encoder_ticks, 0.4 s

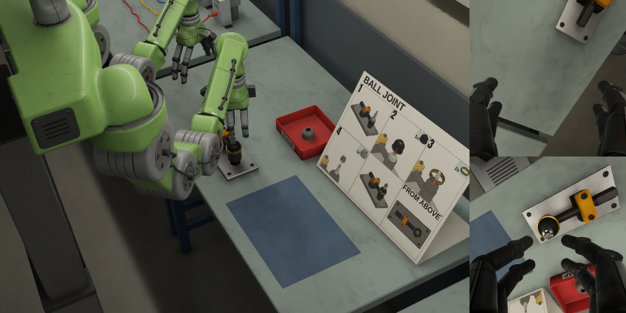R joints -48 31 19 63 118 149 101, 443 196 141, 0 -1 -100, 42 91 -1, 36, tips 18 -26 147, 18 26 147, -18 26 147, -18 -26 147. L joints 38 -3 75 41 61 -149 48, 443 480 181, 0 0 -100, -91 -42 0, 126, tips 18 74 146, 18 -74 146, -18 -74 147, -18 74 147. Torso joints 807. Base. Camera -70 -1061 1260, 27 69 -67, 90 -43 -8
1508,2406,2259,2763,3394,3748,3197,36,18,-26,147,18,26,147,-18,26,147,-18,-26,147,2479,2008,2906,2518,2739,356,2590,126,18,74,146,18,-74,146,-18,-74,147,-18,74,147,807,0,0,2048

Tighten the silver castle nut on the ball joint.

1531,2332,2388,2750,3295,3863,3055,49,18,-34,147,18,34,147,-18,35,147,-18,-35,147,2479,2008,2907,2518,2739,356,2590,126,18,74,147,18,-74,147,-18,-73,147,-18,74,147,807,0,0,2048
